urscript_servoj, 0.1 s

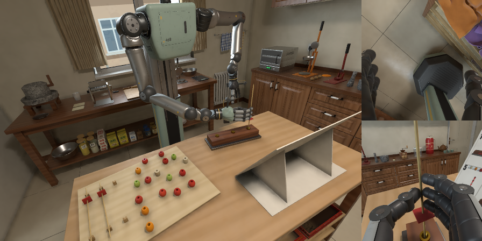R joints 5 2 -30 75 -26 12 88, 536 158 997, 56 83 0, 83 -56 2, 1, tips 0 -10 145, 23 9 147, 0 8 147, -23 8 147. L joints 59 93 -129 122 -12 -30 -146, 207 441 885, 17 2 -99, 49 -87 7, 126, tips 0 76 145, 23 -74 147, 0 -74 147, -23 -74 147. Torso joints 929. Base. Camera 1011 -546 1431, -75 44 -50, 55 83 -9
servoj([0.0842, 0.0313, -0.5320, 1.3113, -0.4575, 0.2166, 1.5282]) # right
rq_move(254) # right
set_thumb([0.000, -0.010, 0.145]) # right
set_index([0.023, 0.009, 0.147]) # right
set_middle([0.000, 0.008, 0.147]) # right
set_ring([-0.023, 0.008, 0.147]) # right
servoj([1.0367, 1.6288, -2.2515, 2.1303, -0.2172, -0.5294, -2.5499]) # left
rq_move(0) # left
set_thumb([0.000, 0.076, 0.145]) # left
set_index([0.023, -0.074, 0.147]) # left
set_middle([0.000, -0.074, 0.147]) # left
set_ring([-0.023, -0.074, 0.147]) # left
set_torso([0.929])
set_base([0.000, 0.000, 0.0000])

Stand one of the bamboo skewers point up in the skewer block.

servoj([0.1041, 0.0234, -0.5390, 1.2301, -0.4578, 0.2723, 1.5061]) # right
rq_move(255) # right
set_thumb([0.000, -0.006, 0.144]) # right
set_index([0.023, 0.006, 0.146]) # right
set_middle([0.000, 0.006, 0.146]) # right
set_ring([-0.023, 0.006, 0.146]) # right
set_base([0.000, 0.000, 0.0002])
